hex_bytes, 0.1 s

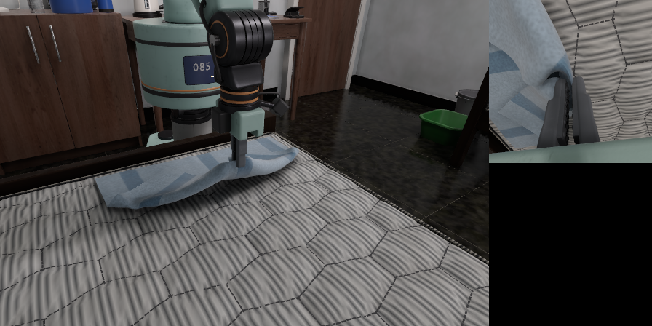R -6 290 481, 0 100 2, 51 1 -86, 4. Camera 914, 1 50 87, 100 -2 0

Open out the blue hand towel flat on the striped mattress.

7FD84989E800800800FFF
